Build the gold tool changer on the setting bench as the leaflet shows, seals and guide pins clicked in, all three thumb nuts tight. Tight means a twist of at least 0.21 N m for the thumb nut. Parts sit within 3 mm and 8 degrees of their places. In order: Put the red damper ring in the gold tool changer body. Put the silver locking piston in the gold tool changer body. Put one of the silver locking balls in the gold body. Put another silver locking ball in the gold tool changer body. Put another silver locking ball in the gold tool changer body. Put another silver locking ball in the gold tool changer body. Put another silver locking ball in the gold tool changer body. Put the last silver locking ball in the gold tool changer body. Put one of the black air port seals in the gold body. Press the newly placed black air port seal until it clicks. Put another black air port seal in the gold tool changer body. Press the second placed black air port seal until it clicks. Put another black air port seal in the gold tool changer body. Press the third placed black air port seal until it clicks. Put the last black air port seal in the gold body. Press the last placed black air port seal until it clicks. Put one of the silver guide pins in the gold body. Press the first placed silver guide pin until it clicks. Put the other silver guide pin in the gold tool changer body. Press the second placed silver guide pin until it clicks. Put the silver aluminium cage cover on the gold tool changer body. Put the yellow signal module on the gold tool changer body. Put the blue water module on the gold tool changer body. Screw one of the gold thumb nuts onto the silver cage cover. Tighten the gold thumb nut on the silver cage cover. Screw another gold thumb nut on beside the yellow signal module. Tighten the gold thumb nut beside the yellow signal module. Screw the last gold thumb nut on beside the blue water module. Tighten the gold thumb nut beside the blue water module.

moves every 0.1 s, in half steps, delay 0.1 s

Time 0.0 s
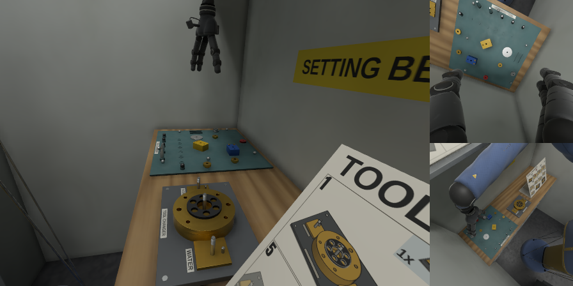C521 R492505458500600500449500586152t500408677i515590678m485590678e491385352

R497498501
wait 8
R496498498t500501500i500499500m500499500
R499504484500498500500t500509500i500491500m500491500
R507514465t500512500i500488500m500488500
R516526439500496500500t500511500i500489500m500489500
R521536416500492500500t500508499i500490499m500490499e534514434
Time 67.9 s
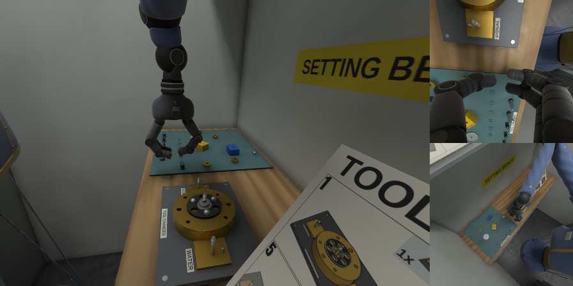C521 R473566378501600499402500479017t500480659i515519660m485519660e505434287

R451510599502518501500e501508609
R448508600503516499500e497510607
R449508598503516499500e492514604
R450510597502518501500e488516602
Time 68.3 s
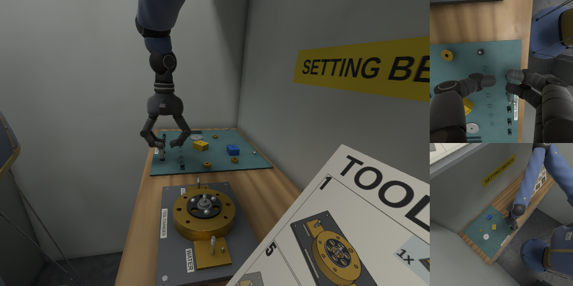C521 R462569400501600499400500492017t500480659i515519660m485519660e504434313

R452512591502516501500e486520597
R458516579503514499500e488522581
R467520560502512501500e490524562
R478520543502508501500e494522545
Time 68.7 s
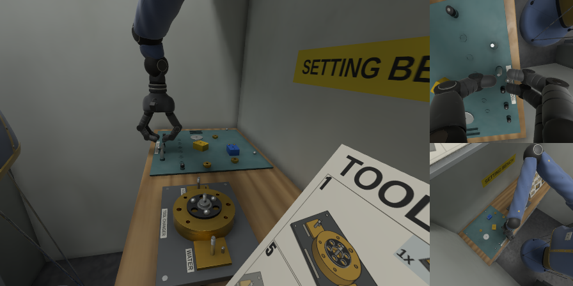C521 R452572419501600499400501504017t500480659i515519660m485519660e500437335

R487520523e501522526
R492514510
R497508503
hold
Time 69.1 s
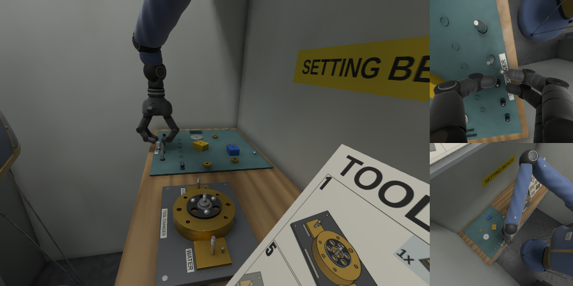C521 R449576426500600499400500508017t500480659i515519660m485519660e499441343

hold
hold
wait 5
R498498499
hold
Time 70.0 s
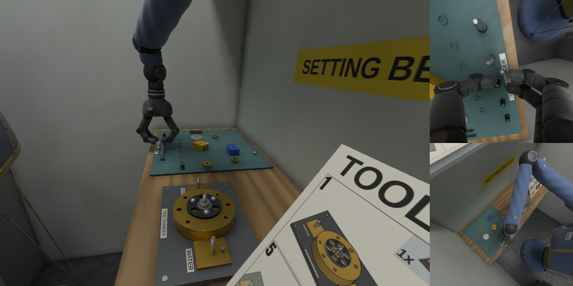C521 R449577426500600500400500508017t500480659i515519660m485519660e499441343

hold
hold
R495510502
R495520502
R497524503
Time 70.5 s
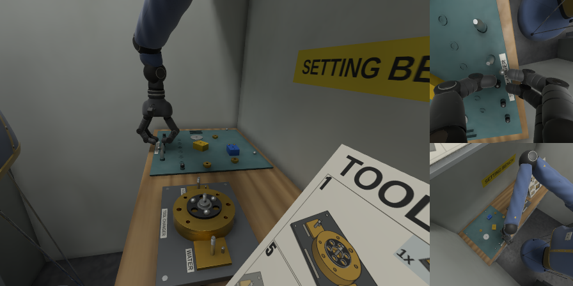C521 R449578426500600500400500508017t500480659i515519660m485519660e499442343

R497524501
R498520499
R497512501
hold
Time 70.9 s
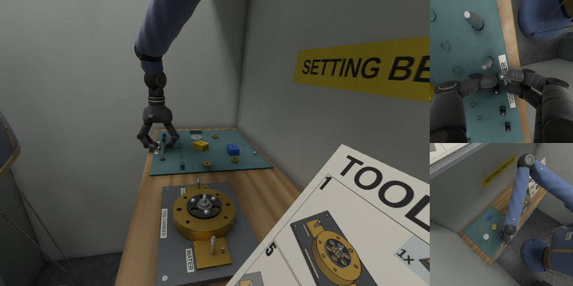C521 R449583426500600500400500508017t500480659i515519660m485519660e500446345

R497502501
Rt500505500i500496500m500496500
hold
Rt500505500i500495500m500495500
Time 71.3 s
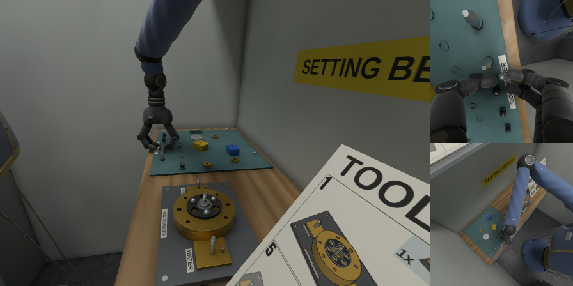C521 R449584426500600500400500508013t500482658i515517660m485517660e500447345

Rt500503501i500496501m500496501
Rt500500501i500501501m500496501
Rt500498500m500496500
Rm500495500
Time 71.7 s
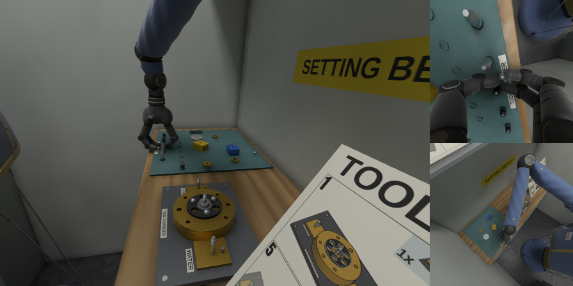C521 R449584426500600500400500508006t500485659i515515660m485512660e500447345

Rt500499500i500500501m500499500
Rt500502500i500499500
hold
Rm500501500
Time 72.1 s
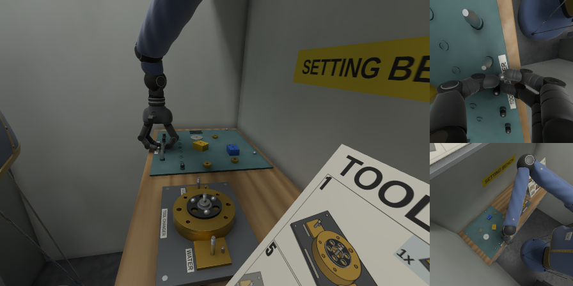C521 R449584426500600500400500508005t500485658i515515660m485509659e500447345

Ri500498500
hold
hold
R497490501
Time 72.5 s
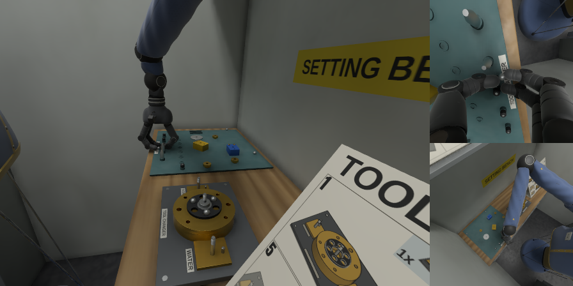C521 R449584426500600500400500508004t500485658i515514659m485510659e500447345

R498476499
R502452490t500502499e496468475
R508436477500502500500m500499500e497456456
R522436453i500498499e506460430
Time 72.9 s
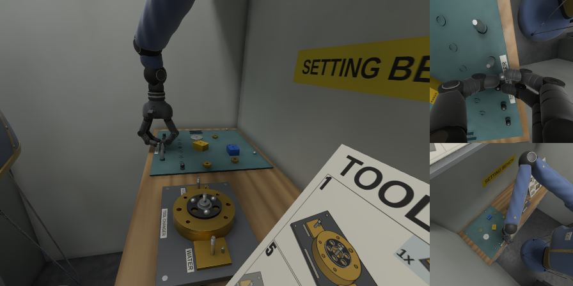C521 R450577424500600500400500508004t500485658i515514660m485510659e500443343

R536448432e514470409
R543466418500502500500t500501500e517482400
R546482415e518494398
R548488411498502499500e517500395
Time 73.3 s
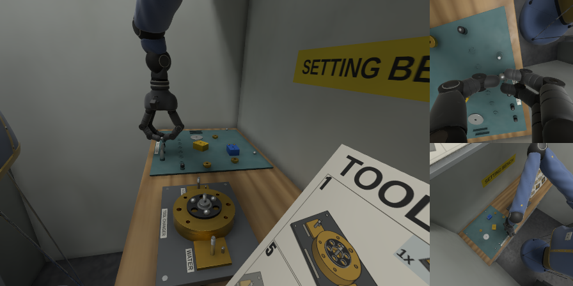C521 R458567409500600501400500509004t500486658i515514660m485509659e502435324

R548490411e515504395
R546490410498502499500e512504392
R546492410e506506391
R548492411498502499500e500508389
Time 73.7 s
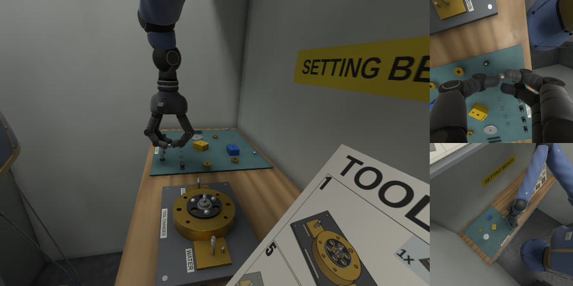C521 R469566389500600501401500511004t500485658i515514660m485509659e505435300

R548492411e496510388
R545490412498502499500e494512389
R548490411e489514390
R548492411498502499500e485518390
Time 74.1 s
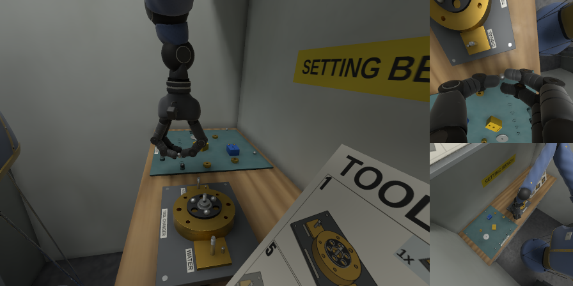C521 R481564370500600501401500512004t500485658i515514660m485509659e505437275

R546492410e480522391
R544494416498502499500e478522398
R542498421e478526409
R534502436498502499500e482528427
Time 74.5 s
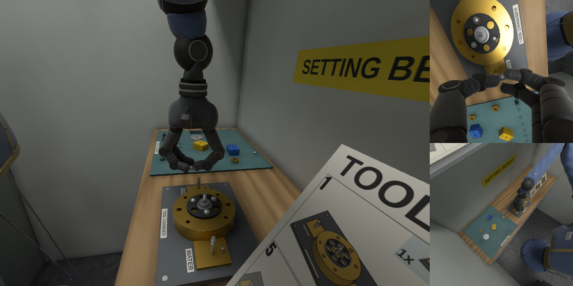C521 R491563350500600501401500513004t500485658i515514660m485509659e501441251

R527508448e486526444
R517512466e493522468
R507516481e498516482
R502512494
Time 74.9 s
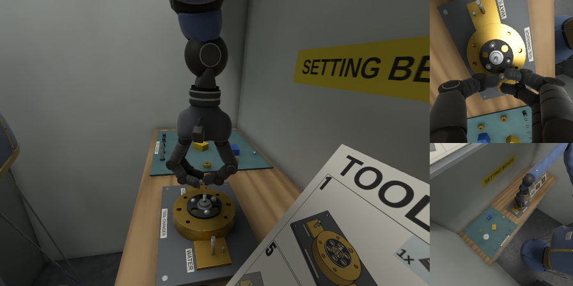C521 R497566340500600500401500514004t500485658i515514660m485509659e497446238

R500506500
hold
hold
hold
hold
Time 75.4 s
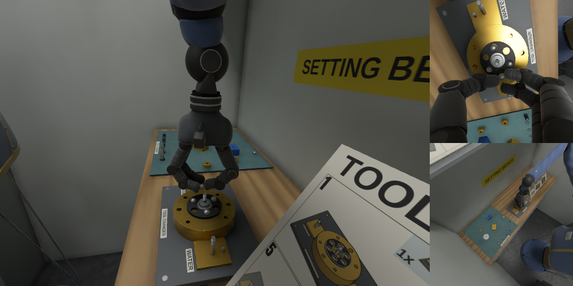C521 R497568340500600500401500514004t500485658i515514660m485509659e498447238

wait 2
R497504501
R500512500
R500518500
R498516499
R497508501i500499500
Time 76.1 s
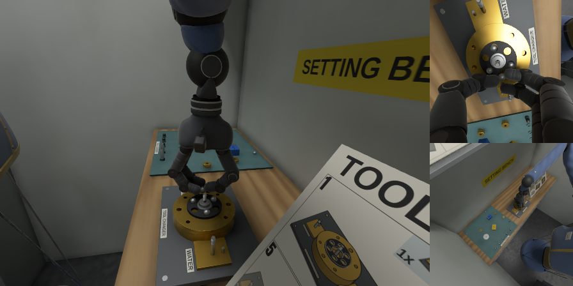C521 R498571340500600500401500514004t500485658i515514660m485509659e498448238

R497500501t500499500i500501500m500501500
Rt500497500i500502500m500503500
Rt500496500i500504500m500504500
Ri500503500
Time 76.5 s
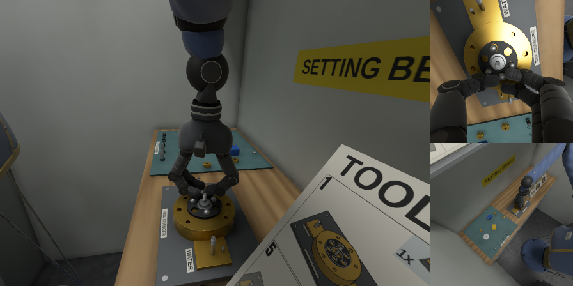C521 R498572340500600500401500514006t500484659i515515660m485510659e499449238

Rt500499500i500501500m500505501
Ri500499500
Rm500503500
hold
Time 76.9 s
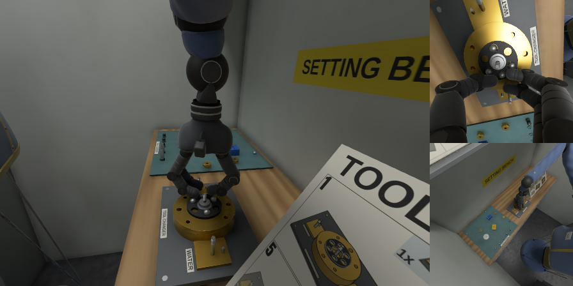C521 R498572340500600500401500514012t500482658i515517660m485515660e499449238

Rm500501500
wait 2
R498486506
R498474516t500498500i500503500m500503500
R504470548500502500500
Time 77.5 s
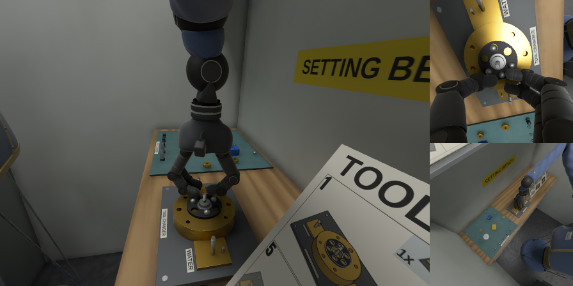C521 R498571340500600500401500514012t500482659i515516660m485516660e499449238

R509476580500504500500t500498500i500502500e521472576
R513488598498504499500e527474595
R513494603500504500500e526484599
R513498605501504498500e524492598
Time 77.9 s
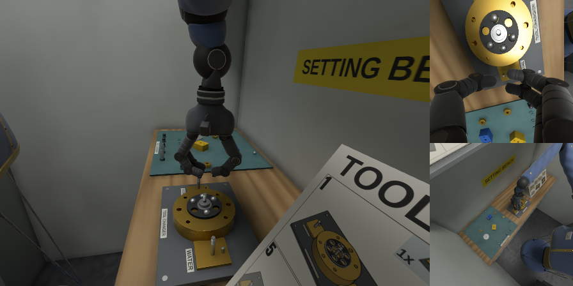C521 R500567355500600499401500516017t500480659i515519660m485519660e503443254

R513500603503504499500e520496597
R512502602503504499500
R513500605503504499500
R513500603501504498500
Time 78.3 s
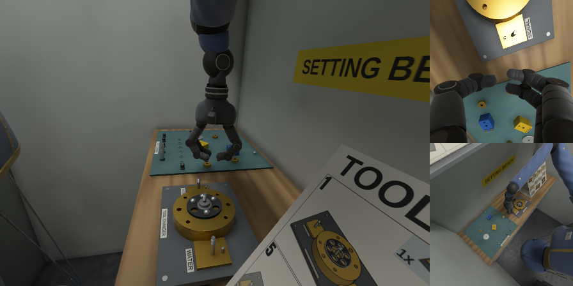C521 R503567378500600499402500519017t500480659i515519660m485519660e507440278

R515500605501504498500e507506596
R513500605503504499500e503506597
R513500603503504499500e500510594
R513500603503504499500e498514593
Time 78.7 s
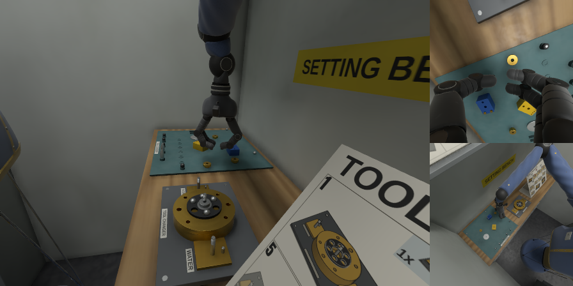C521 R507568401500600499402500522017t500480659i515519660m485519660e508441301

R513502605503504499500e495516596
R515500605501504498500
R513500605501504498500
R513500605503504499500
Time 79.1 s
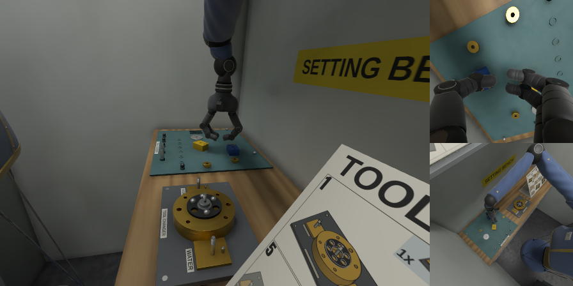C521 R510569424500600499403500525017t500480659i515519660m485519660e506443322

R513500603503504499500
R513502603501504498500e471520602
R513500603501504498500e467520603
R513500605501504498500e463526601
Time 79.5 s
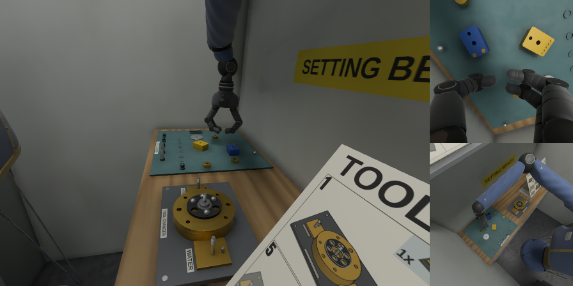C521 R513570447499600499404500528017t500480659i515519660m485519660e501447344

R513502603501504496500e458530602
R515502604501504496500
R515500605503504499500
R512504600503504499500
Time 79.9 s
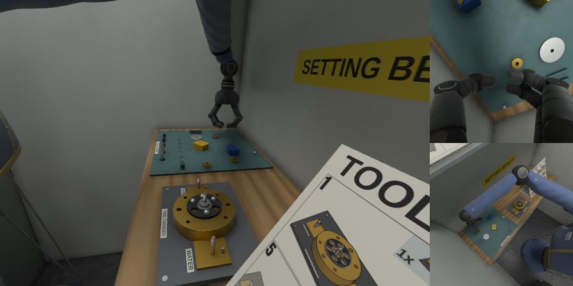C521 R517570470500600499405500531017t500480659i515519660m485519660e491453367

R513506592501504496500
R512510579
R509514563501502496500
R505518540
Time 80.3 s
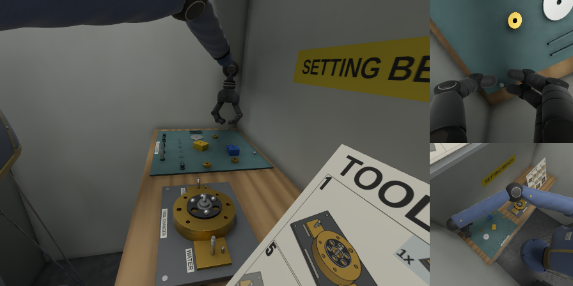C521 R519572490499600499406499533017t500480659i515519660m485519660e477463390

R503518520
R502512507
R500506500
hold
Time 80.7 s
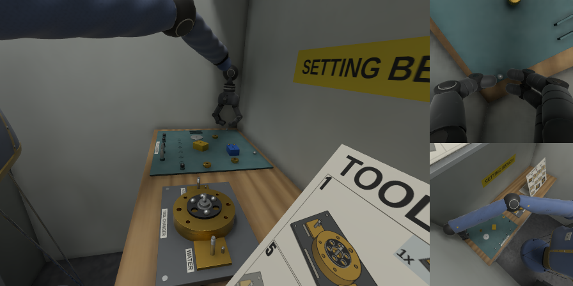C521 R521576497500600500406500534017t500480659i515519660m485519660e470470398

hold
hold
hold
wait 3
R498496495
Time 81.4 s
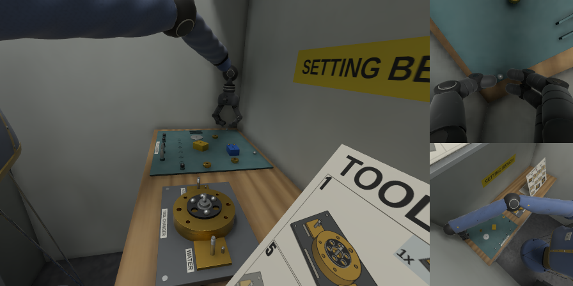C521 R521577497500600500406500534017t500480659i515519660m485519660e471470397

hold
hold
hold
R499510497
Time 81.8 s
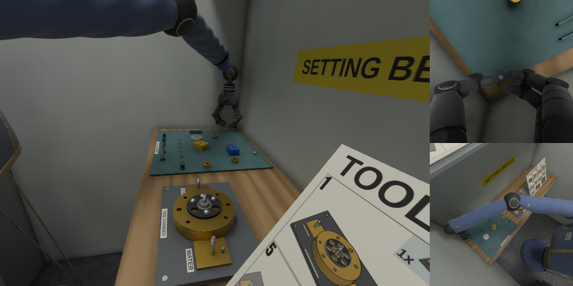C521 R521577496500600500406500534017t500480659i515519660m485519660e471470397

R499522496
R499528496
R499526497
R497520497
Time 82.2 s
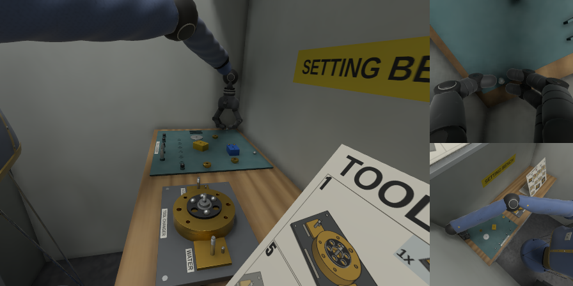C521 R521582496500600500406500534017t500480659i515519660m485519660e472472397

R496512499
R497504497
hold
hold
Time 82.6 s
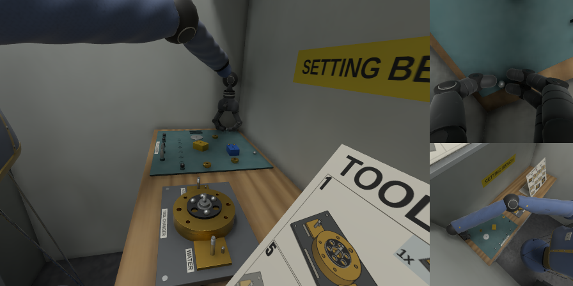C521 R521584496500600500406500534016t500480658i515519660m485519660e472474397

R496502499t500505500i500496500m500496500
hold
Rt500505500i500495500m500496500
Rt500503501i500496501m500496501
Rt500503501i500496501m500496501
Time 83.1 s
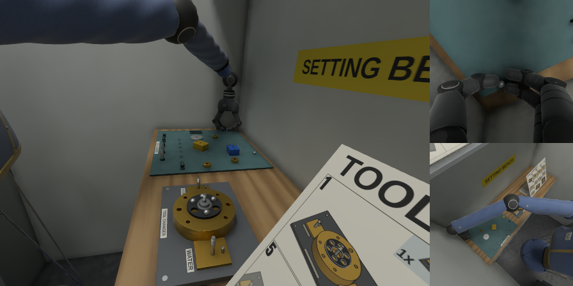C521 R521584496500600500406500534008t500485658i515515659m485516659e472474397

Rt500498501i500496501m500501501
Rt500497500i500495500
Rt500500499i500500499m500499500
Rt500503499i500501500m500497499
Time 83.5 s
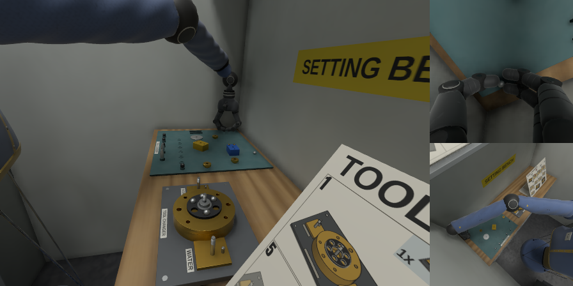C521 R521584496500600500406500534005t500485659i515510660m485515660e472474397

Ri500501500
Rt500502500
Rm500498500
hold
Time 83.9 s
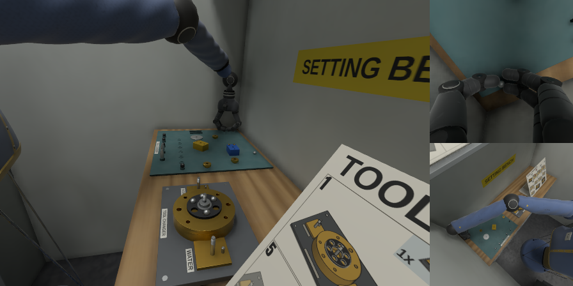C521 R521584496500600500406500534004t500486658i515510659m485514660e472474397

hold
R497490497
R497478490
R492464465500502500500m500497499
R487456436i500499500e553442430
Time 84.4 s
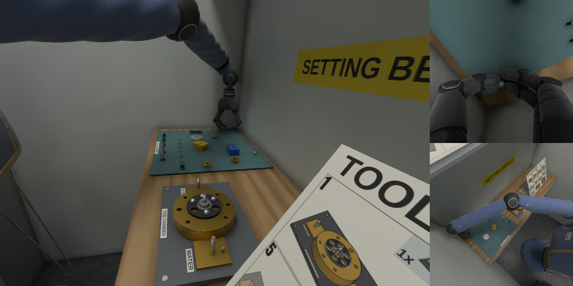C521 R521582495501600500406501534004t500486659i515510660m485514660e473472396

R484462411500502500500
R479476401499502502500t500502499
R479484394499502502500
R480488392499502502500
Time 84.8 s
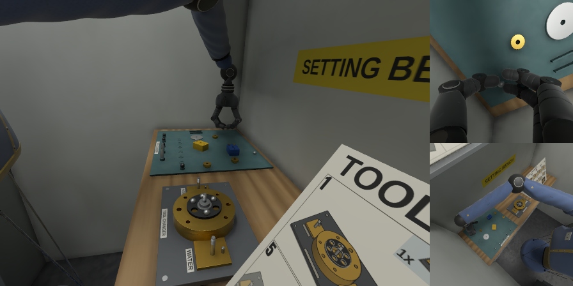C521 R517575476501600500407501536004t500486659i515509660m485514660e488459375

R478488392499504504500e550474399
R478488392
R478488392497502501500
R478490392497502501500
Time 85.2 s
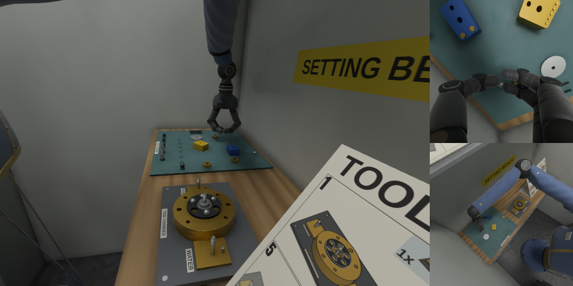C521 R514573452501600501407501538003t500486659i515509660m485514660e500452350

R478490392
R480488392499502504500e524486400
R479488394499504502500
R478488392
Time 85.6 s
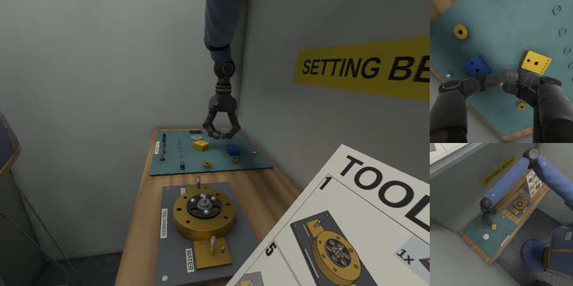C521 R510571428501600501408501539003t500486659i515509660m485514660e507448327

R478488392497502501500
R480488392e508494403
R478490392497504503500e504494401
R479488390e501496398
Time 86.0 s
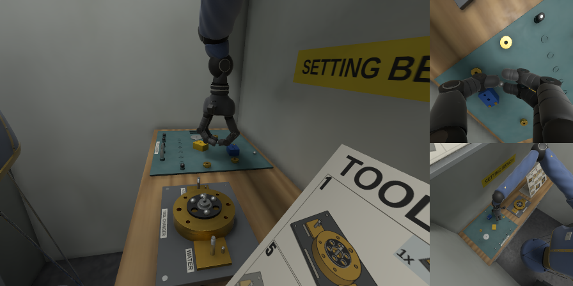C521 R506568404501600501409501541003t500486659i515509660m485514660e509445304

R480488391497502501500e497500397
R479488390497502501500e493500391
R478488392497504501500e489504396
R479488394e485506395
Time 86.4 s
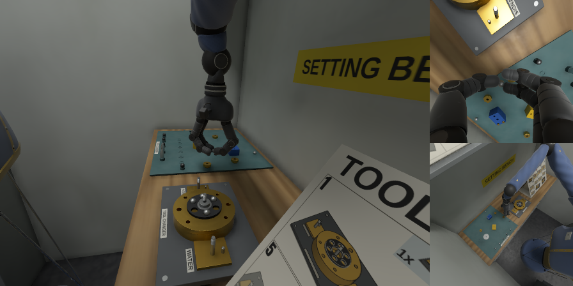C521 R502566380501600500410501543003t500486659i515509660m485514660e509444281

R479490394497502501500e482510393
R478490392e476510385
R479488394499502502500e470516389
R480488392497504501500e467522386
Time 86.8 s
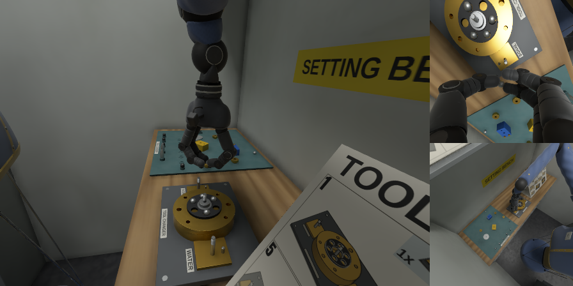C521 R498564357501600501410500544003t500486659i515509660m485514660e504445257

R479490394e463524391
R481494401497502501500e460530394
R482502415497502501500e463534408
R485508431e470532425
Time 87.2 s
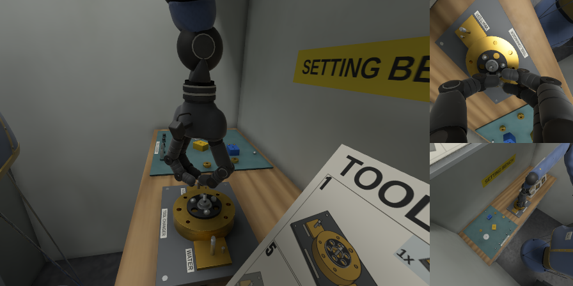C521 R494563334501600501411500546003t500486659i515509660m485514660e496450232

R489514453498502499500
R494518475
R495516490
R497508497497500501500
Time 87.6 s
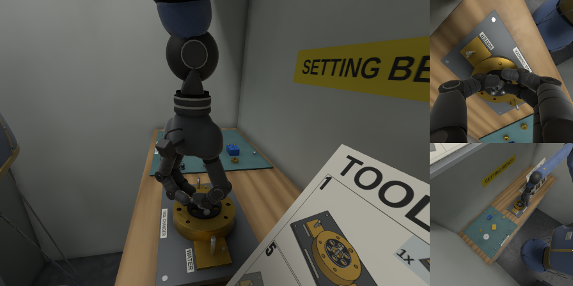C521 R493567325501600501412500547003t500486659i515509660m485514660e492456221

R497502501
hold
hold
hold
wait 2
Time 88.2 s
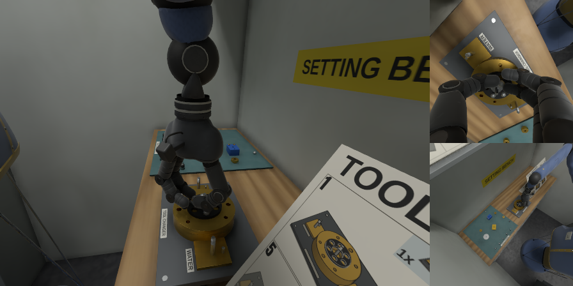C521 R493568325500600500412500547003t500486659i515509660m485514660e492457221

hold
R497498503
hold
R497496503
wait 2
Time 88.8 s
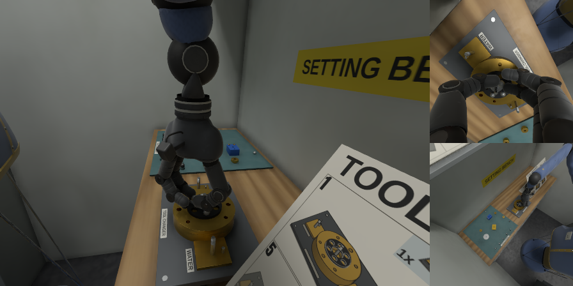C521 R493568325500600500412500547003t500486659i515509660m485514660e492457222

R498506499
R496512499
R496516499
R497514501t500501500m500498499
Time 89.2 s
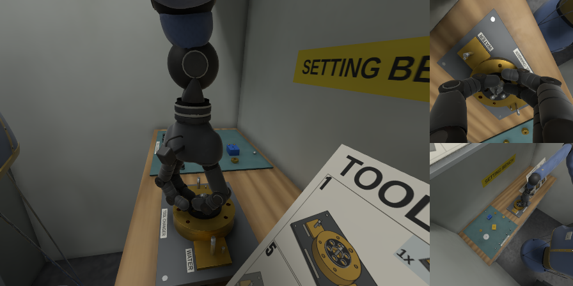C521 R493570325500600500412500547003t500486659i515509660m485514660e493457222

R497508501m500499500
Rt500499500i500501500m500501500
Rt500498500i500503500m500502500
Rt500496500i500504500m500504500
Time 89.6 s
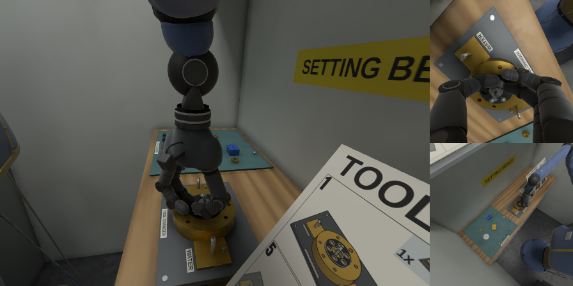C521 R493572325500600500412500547005t500485659i515510660m485515661e493459222

hold
Rt500498500i500505501m500501500
Ri500504500
Ri500503500m500499499
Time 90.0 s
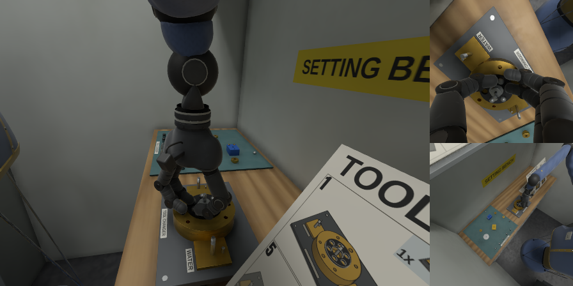C521 R493572325500600500412500547012t500482659i515514660m485518661e493459222

hold
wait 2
R497482501
R500464506t500498499i500503500m500502500
R512452530501506498500e502472518
